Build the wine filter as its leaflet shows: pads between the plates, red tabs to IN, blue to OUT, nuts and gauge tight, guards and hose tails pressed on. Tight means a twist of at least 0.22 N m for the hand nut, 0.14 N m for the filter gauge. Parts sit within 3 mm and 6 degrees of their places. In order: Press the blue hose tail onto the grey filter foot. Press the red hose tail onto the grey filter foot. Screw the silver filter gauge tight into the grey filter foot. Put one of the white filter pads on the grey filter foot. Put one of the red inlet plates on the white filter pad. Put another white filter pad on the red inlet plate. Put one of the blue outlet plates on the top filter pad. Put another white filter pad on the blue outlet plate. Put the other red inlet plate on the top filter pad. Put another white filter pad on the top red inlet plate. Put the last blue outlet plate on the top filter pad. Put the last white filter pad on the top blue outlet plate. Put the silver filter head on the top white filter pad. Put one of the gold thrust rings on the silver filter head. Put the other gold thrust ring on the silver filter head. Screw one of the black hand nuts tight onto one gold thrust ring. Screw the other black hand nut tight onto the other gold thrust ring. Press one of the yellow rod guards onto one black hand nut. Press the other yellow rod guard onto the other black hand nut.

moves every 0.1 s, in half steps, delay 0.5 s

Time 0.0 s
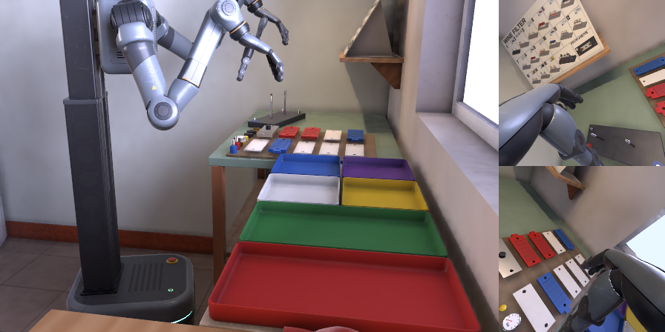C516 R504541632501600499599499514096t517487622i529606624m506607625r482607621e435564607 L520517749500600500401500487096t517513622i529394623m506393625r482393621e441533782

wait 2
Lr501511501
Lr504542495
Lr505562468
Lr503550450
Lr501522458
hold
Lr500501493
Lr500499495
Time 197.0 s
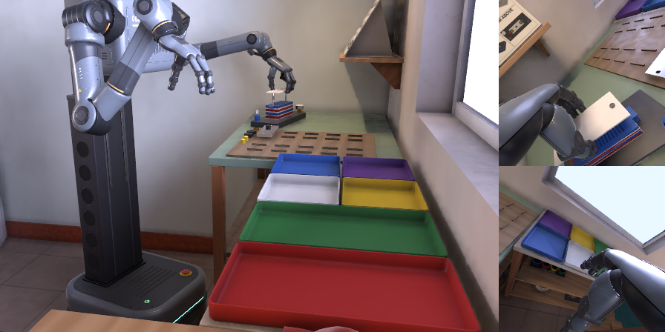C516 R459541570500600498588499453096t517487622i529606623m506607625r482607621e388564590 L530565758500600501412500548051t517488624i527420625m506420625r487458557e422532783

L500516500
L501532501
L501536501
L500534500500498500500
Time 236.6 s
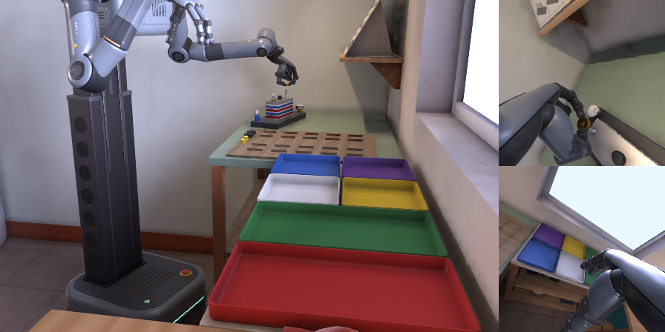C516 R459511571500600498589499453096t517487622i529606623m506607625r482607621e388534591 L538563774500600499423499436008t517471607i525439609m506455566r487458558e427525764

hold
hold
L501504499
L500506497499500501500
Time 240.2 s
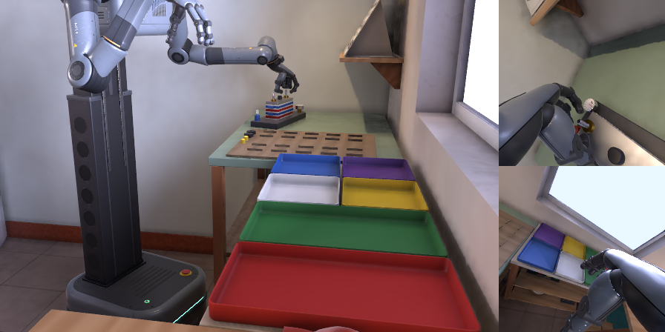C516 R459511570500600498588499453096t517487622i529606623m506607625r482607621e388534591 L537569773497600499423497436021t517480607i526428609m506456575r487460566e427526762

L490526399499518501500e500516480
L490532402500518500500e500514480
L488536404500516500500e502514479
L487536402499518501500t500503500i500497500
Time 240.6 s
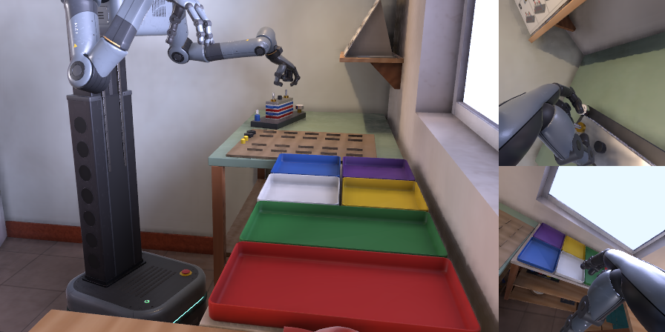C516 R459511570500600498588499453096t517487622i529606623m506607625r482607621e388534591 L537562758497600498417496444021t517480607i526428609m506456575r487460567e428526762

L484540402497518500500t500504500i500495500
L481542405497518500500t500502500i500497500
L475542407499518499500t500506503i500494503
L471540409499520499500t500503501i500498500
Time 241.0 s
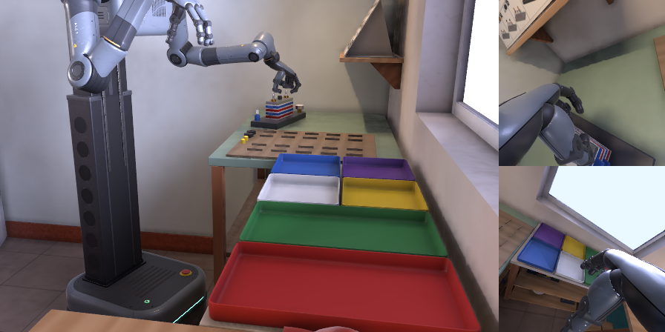C516 R459511570500600498588499453096t517487622i529606623m506607625r482607621e388534590 L534569736496600499411496455021t517480607i526428609m506456575r487460567e428529758

L464538410499524499500t500507507i500493507e493506487
L457532411499526499500i500496504e490502493
L444524418499528499500t500507509i500492510e482500498
L434514422499532499500t500504505i500497504
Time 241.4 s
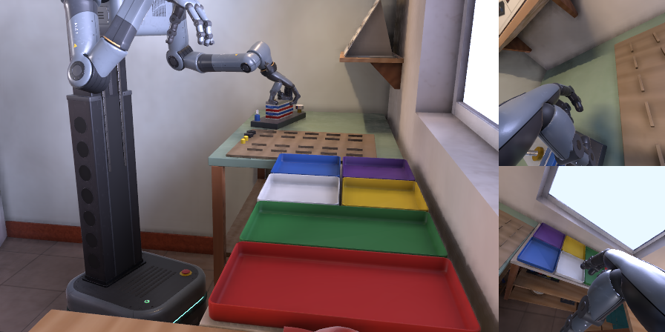C516 R459511570500600498588499453096t517487622i529606623m506607625r482607621e388534590 L529579713496600499405496469030t517485609i527422611m506456575r487460567e428533752

L425504427500534497500t500504506i500497507
L424496434499534496500t500503504i500498503
L432494446499530499500t501505504i501493504
L444494459499526499500t501511502i501489502
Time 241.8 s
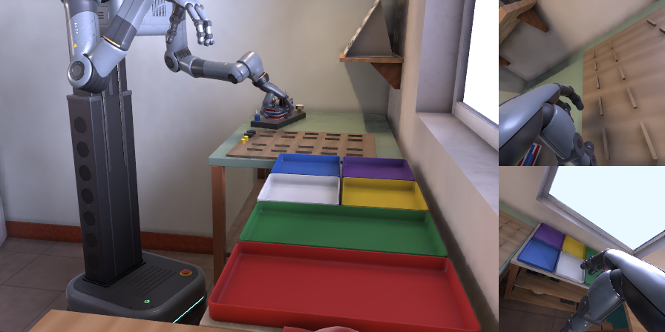C516 R460511570500600498588499453096t517487622i529606623m506607625r482607621e388534591 L519585694497600500401497489042t516493618i527414620m506456575r487460567e425534750

L457496469499520499500t501513500i501489501e493490515
L469496479500512500500t500511499i501490499
L483498488499506501500t500507498
hold
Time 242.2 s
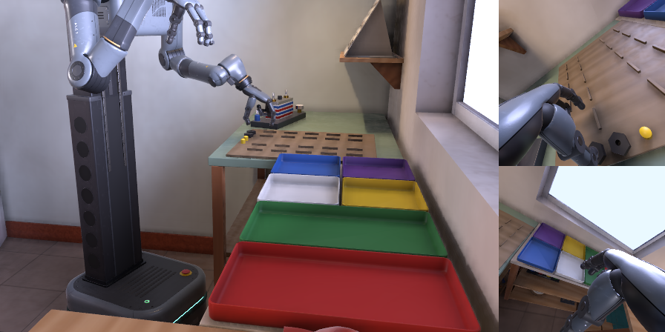C516 R459511570500600498588499453096t517487622i529606623m506607625r482607621e388534590 L505584682499600500401499510048t516497623i528410624m506456575r487460567e419532752

hold
hold
hold
hold
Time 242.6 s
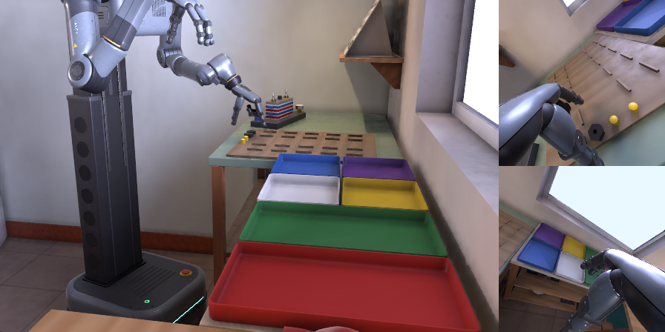C516 R459511570500600498589499453096t517487622i529606623m506607625r482607621e388534590 L498583677500600500402500520068t517511622i529397624m506456575r487460567e417531754

hold
hold
hold
hold
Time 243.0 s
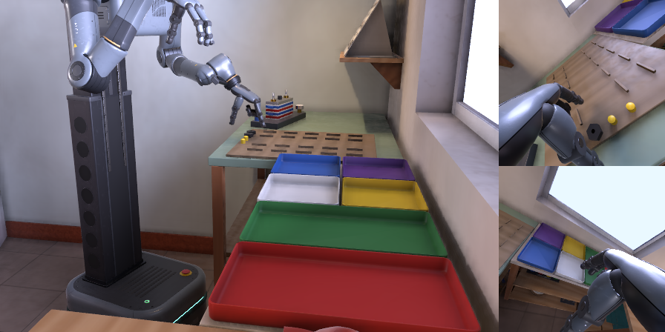C516 R459511570500600498588499453096t517487622i529606623m506607625r482607621e388534590 L498583676499600499402500521070t517513622i529397624m506456575r487460567e417531754

hold
hold
hold
hold
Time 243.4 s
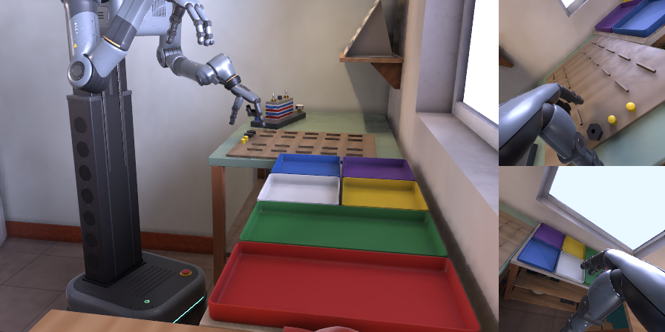C516 R459511570500600498588499453096t517487622i529606623m506607625r482607621e388534590 L498583676499600499402500521070t517513622i529397624m506456575r487460567e417531754

hold
hold
hold
hold
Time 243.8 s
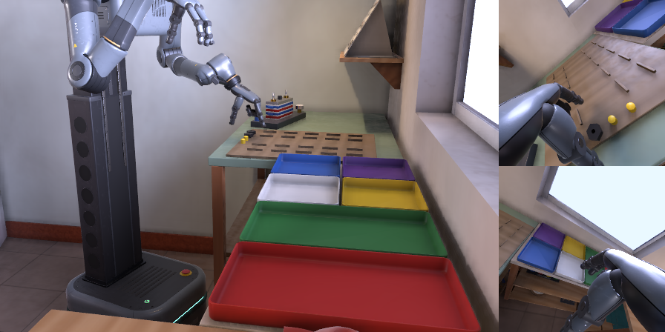C516 R459511570500600498588499453096t517487622i529606623m506607625r482607621e388534590 L498583676499600499402500521070t517513622i529397624m506456575r487460567e417531754

hold
hold
hold
hold
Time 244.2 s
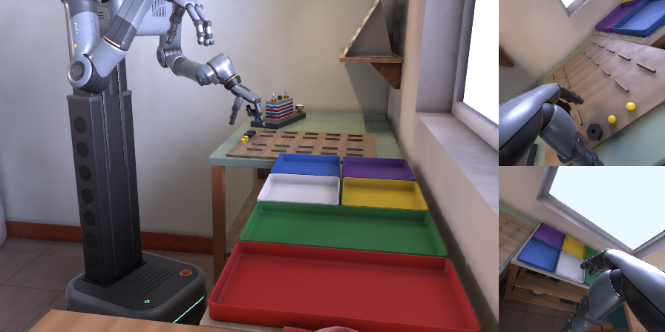C516 R459511570500600498588499453096t517487622i529606623m506607625r482607621e388534590 L498583676499600499402500521070t517513622i529397624m506456575r487460567e417531754

hold
hold
hold
hold
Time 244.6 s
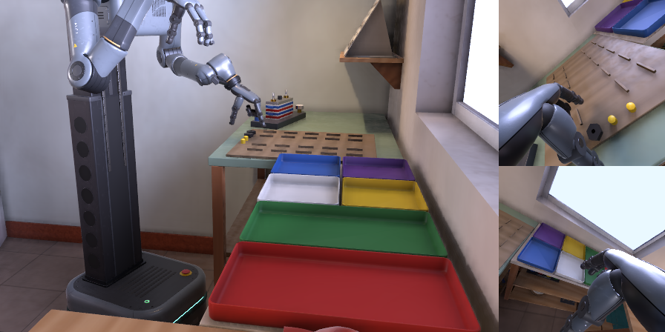C516 R459511570500600498588499453096t517487622i529606623m506607625r482607621e388534590 L498583676499600499402500521070t517513622i529397624m506456575r487460567e417531754

hold
hold
hold
hold
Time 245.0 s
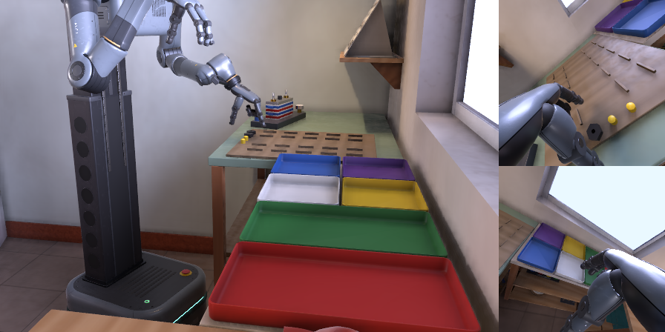C516 R459511570500600498588499453096t517487622i529606623m506607625r482607621e388534590 L498583676499600499402500521070t517513622i529397624m506456575r487460567e417531754

Lm500500501
Li500498499m500499513
Lm500488533
Li500497499m500458545
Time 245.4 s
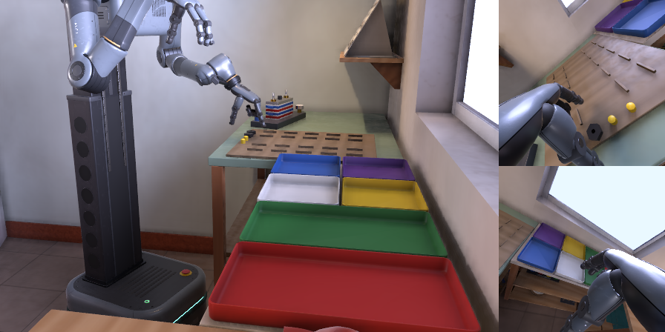C516 R459511570500600498588499453096t517487622i529606623m506607625r482607621e388534590 L498583676499600499402500521070t517513622i529397624m506456575r487460567e417531754

Lm500445533
Lm500453514
Lm500474501
hold
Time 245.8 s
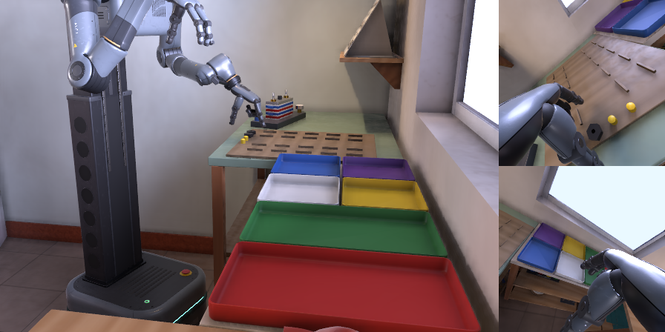C516 R459511570500600498588499453096t517487622i529606623m506607625r482607621e388534590 L498583676499600499402500521072t517513622i529398625m506450601r487460567e417531754

hold
hold
hold
hold
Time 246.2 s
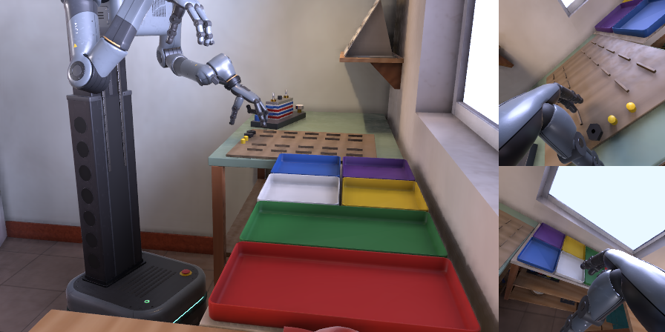C516 R459511570500600498588499453096t517487622i529606623m506607625r482607621e388534590 L498583676499600499402500521096t517513622i529394624m506396625r487460567e417531754

hold
hold
hold
L500502500t500491502i500502501m500503500
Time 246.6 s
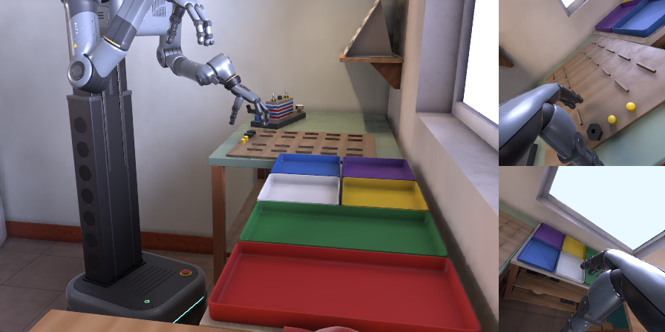C516 R459511570500600498588499453096t517487622i529606623m506607625r482607621e388534590 L498583676499600499402500521096t517513622i529394624m506393624r487460567e417531754

L500506500t500485502i499507501m500508500
L501508499t500483501i499511501m500512500
L500508497t500487500i499512500m500512500
L499506499t500488500i499511500m500512500
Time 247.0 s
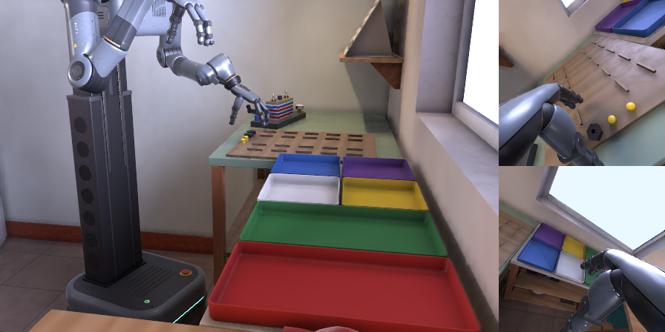C516 R459511570500600498588499453096t517487622i529606623m506607625r482607621e388534590 L498583676499600499402500521096t517513622i529394624m506393624r487460567e417531754

L500506500t500489500i499512500m500512500
L500508500t500491500i499512500m500512500
L500508500t500498500i499506500
L500506500t500492499i500501500m500501500r500500499
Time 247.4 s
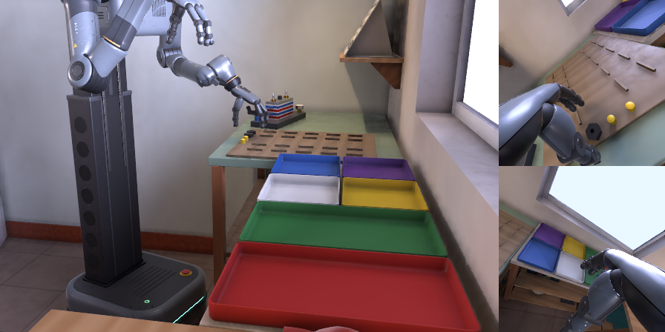C516 R459511570500600498588499453096t517487622i529606623m506607625r482607621e388534590 L498585676499600499402500521073t517495623i528406625m506405624r487460567e418531753

L500506500t499500500i500502500m500502500r500500501
L500512500t500499500m500502500r500501500
L500516500t501490499i499508499m500508499r500500498
L500518500t500501500i500503500m500503500r500500499
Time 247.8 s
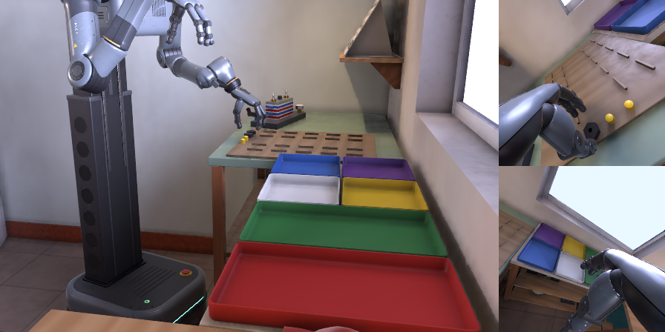C516 R459511570500600498588499453096t517487622i529606623m506607625r482607621e388534590 L498587676499600499402500521048t517484624i527420625m506419624r487460567e417531753

L499518499t500494499i500504499m500504499
L499516499t499506501i500499501m500499501r500500501
L500514500t500500501i500502500m500502500r500500501
L500510500t500495500i499507500m500507500
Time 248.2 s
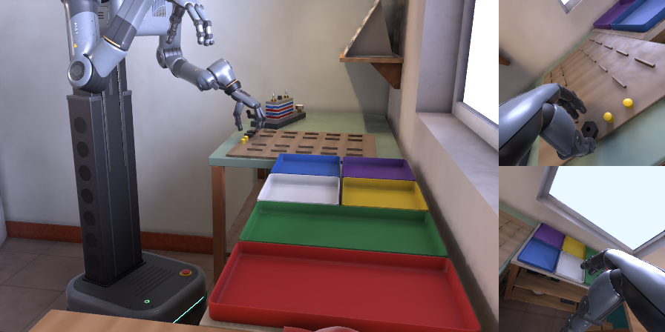C516 R459511570500600498588499453096t517487622i529606623m506607625r482607621e388534590 L498589676499600499402500521041t517480623i526423625m506423624r487460566e417531753

Lt500488500i499512500m500512500
Lt500489500i499511500m500511500
Lt500497499i500500499m500500499
Lt502486495i500503498m500503497r500500498
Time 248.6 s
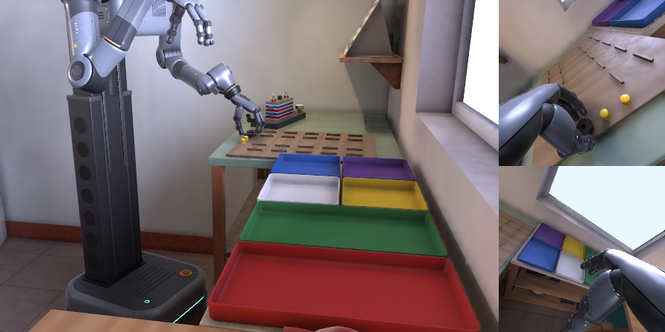C516 R459511570500600498588499453096t517487622i529606623m506607625r482607621e388534590 L498593676499600499402499521037t517479624i526426625m506426624r487460566e417532752

L499500501t503476492i499508497m500507496r500500497
L500488500t503476492i499511497m500510496r500500497
L500474500t502477492i499513496m500513495r500500497
L500468500r500500497
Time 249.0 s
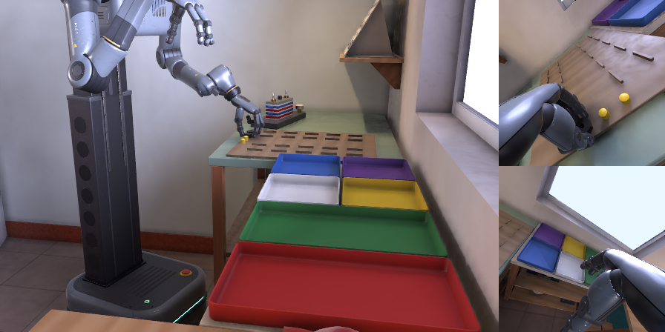C516 R459511570500600498588499453096t517487622i529606623m506607625r482607621e388534590 L498593676499600499402500521027t516476625i525433625m506432625r487460566e417532752

L500468500r500500497
L500480500m500513496r500500497
L500492500
Lt504477493r500499498
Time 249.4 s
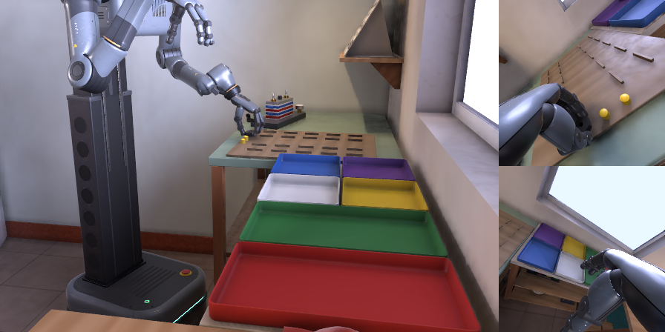C516 R459511570500600498588499453096t517487622i529606623m506607625r482607621e388534590 L498590676500600499402500521024t516472623i525432624m506431624r487460562e417531752

hold
L501500501501498499500
L511494509500490500500i499512497r500499498
L521488516500482500500e503506492
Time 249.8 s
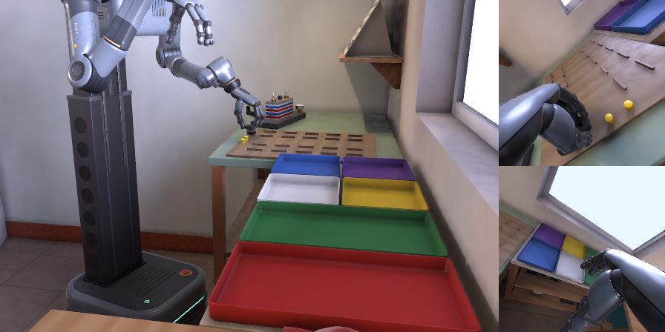C516 R459511570500600498588499453096t517487622i529606623m506607625r482607621e388534590 L498586676499600499402500521024t516472623i525432624m506431624r487460559e417531753

L531484523501472501500e505510482
L538484528500466503500e504514472
L539486532499462501500e504514469
L537486533500462500500
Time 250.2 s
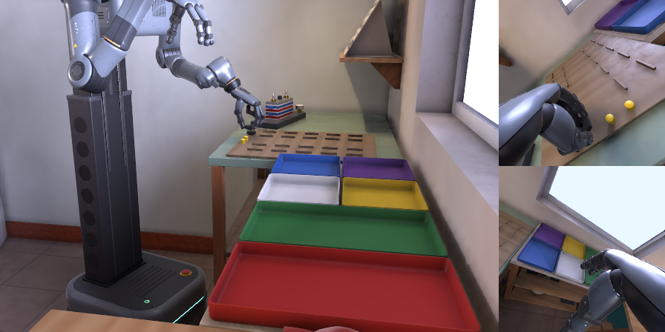C516 R459511570500600498588499453096t517487622i529606623m506607625r482607621e388534590 L499586677500600500402500518024t517472623i525433624m506432624r487459558e417531752

L536486532501464501500
L535486533501464501500
L536484538501462501500
L534482542501462501500
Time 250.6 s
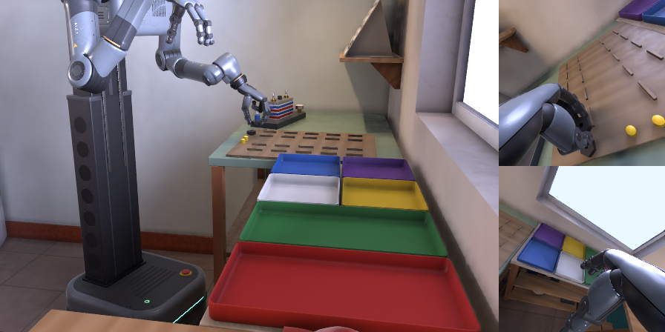C516 R459511570500600498588499453096t517487622i529606623m506607625r482607621e388534590 L506582683499600499400498494024t517472623i525433624m506432624r487458556e417534747

L530482546501464501500e522508485
L527478552500464500500e527504499
L525474559501462499500e530500505
L524470566503462500500e524500499
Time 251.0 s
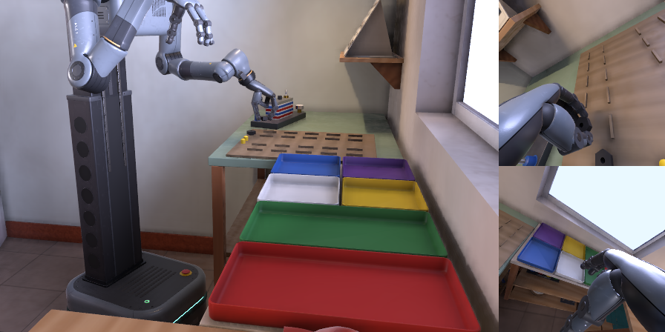C516 R459511570500600498588499453096t517487622i529606623m506607625r482607621e388534590 L514579691498600498406497466024t517472623i525433624m506432624r487458556e420537740

L519464573503464500500e517502495
L515460580503464500500e513502496
L511456587503464500500e513500499
L509454591501464499500e514500503
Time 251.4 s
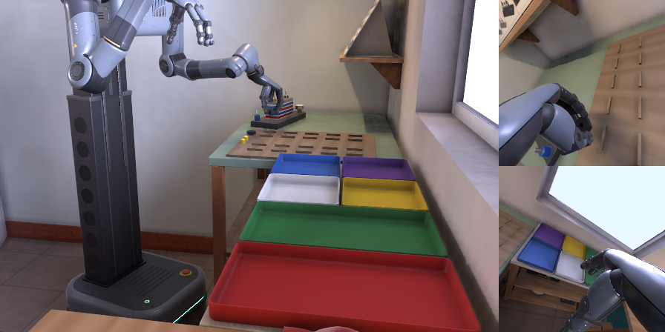C516 R459511570500600498588499453096t517487622i529606623m506607625r482607621e388534590 L520575702498600498419497442024t517472623i525433624m506432624r487458556e425538738

L506454591501464499500e513500505
L502458586501468499500e511502495
L498470576503474500500e506502492
L494484564503478500500e503500500
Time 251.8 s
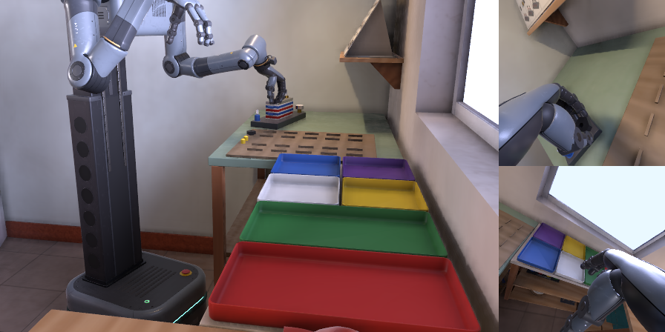C516 R459511570500600498588499453096t517487622i529606623m506607625r482607621e388534591 L524566720498600499438498422024t517472623i525433624m506432624r487458556e428538738

L495500544501484499500
L498514527501490499500
L500516511
L500512503
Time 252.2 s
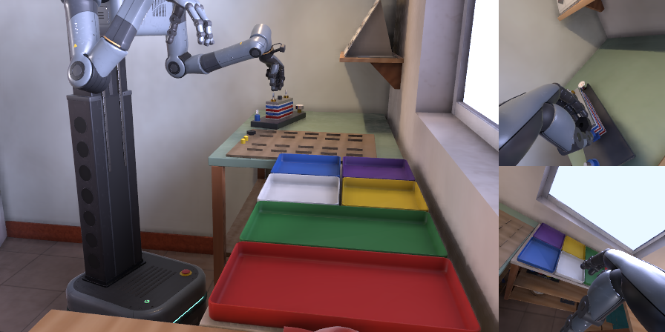C516 R459511571500600498589499453096t517487622i529606623m506607625r482607621e388534590 L525558738499600499458498409024t517472623i525433624m506432624r487458556e430538737

L500508500
hold
L500502500
hold
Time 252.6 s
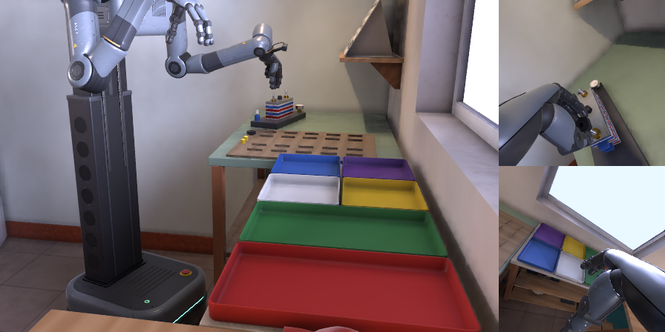C516 R459511571500600498589499453096t517487622i529606623m506607625r482607621e388534591 L524559745500600499466499406024t517472623i525433624m506432624r487458556e429538738

hold
hold
L497504500
L497508503
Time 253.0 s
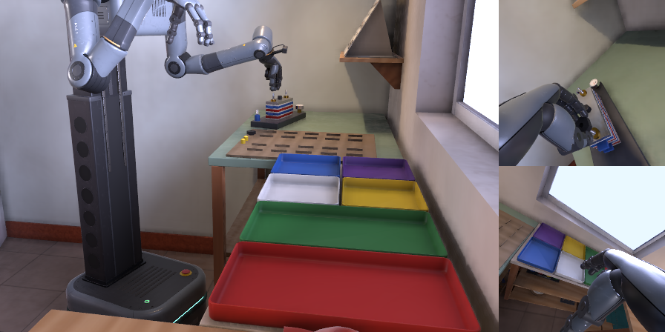C516 R459511570500600498588499453096t517487622i529606623m506607625r482607621e388534591 L524561745500600499465500406024t517472623i525433624m506432624r487458556e429538738

L499512501
L500512500
L500512500
L500512500
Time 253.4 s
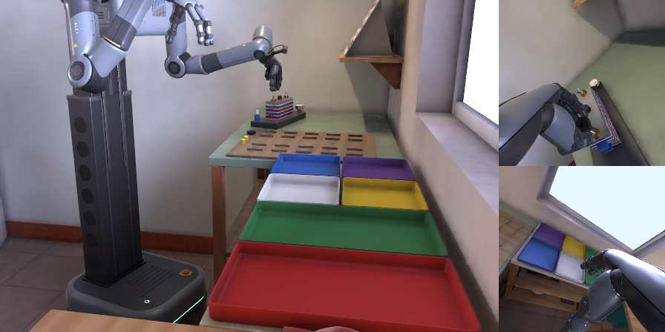C516 R459511570500600498588499453096t517487622i529606623m506607625r482607621e388534591 L524561745500600499465500406024t517472623i525433624m506432624r487458556e428538738

hold
hold
hold
L500508500
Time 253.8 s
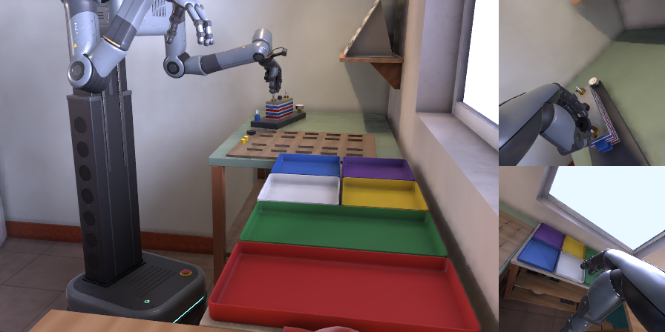C516 R459511570500600498588499453096t517487622i529606623m506607625r482607621e388534591 L524564745500600499465500406024t517472623i525433624m506432624r487458556e427538737

L500516500t502476492r500499500
L499518501e496498510
L499516501500508500500e491492522
L499510501500544500500e463480551
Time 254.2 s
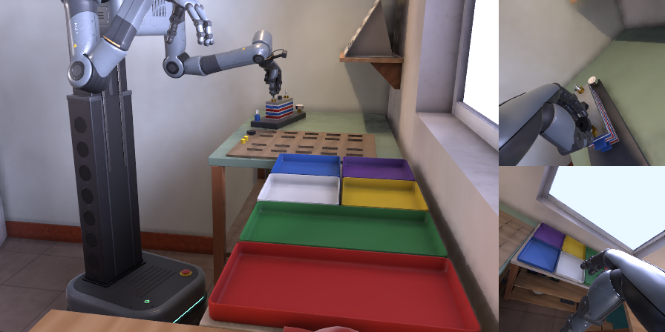C516 R459511570500600498588499453096t517487622i529606623m506607625r482607621e388534591 L524564745500600499465500406024t517472623i525433624m506432624r487458556e427538737

L497504500500582500500e439462581
L496502501500602500500
L497502503499608501500
L497502503499608501500e458418606
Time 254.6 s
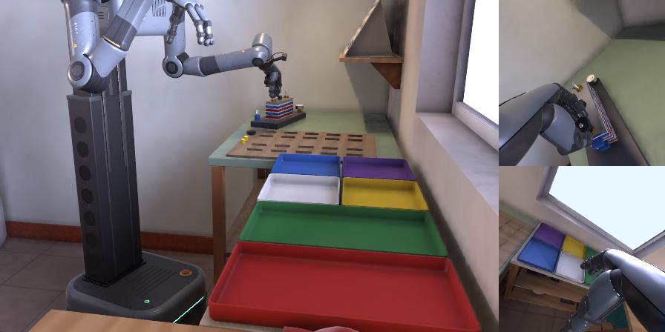C516 R460511570500600498588499453096t517487622i529606623m506607625r482607621e388534590 L524568745500600500460500409024t516473623i525433624m506432624r486457556e426538739

L497502503499600499500t502482495i499508498m500509497
L499500501499564499500t500494499i500503500m500503499
Lt500501500i500499500m500499500
Li500499500m500499500
